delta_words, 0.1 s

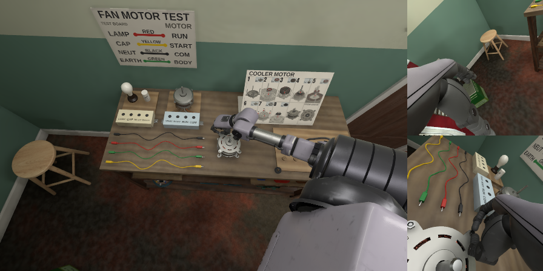R 84 875 425, 0 100 -1, -90 1 43, 0, tips 15 36 108, 22 55 110, 5 44 64, -12 42 57, -28 39 52. L -314 755 -351, 0 100 0, 91 0 -42, 96, tips 15 12 123, 26 -105 124, 5 -106 125, -16 -106 122, -40 -102 103. Base. Head -57 65. Camera 953, 0 91 42, 100 0 0

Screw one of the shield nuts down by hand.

R right 1 down 1 near 1 cw 21t501507497i499491495m500501499r500500499l500500500 L right 0t500500500i500500500m500500500 B500500500
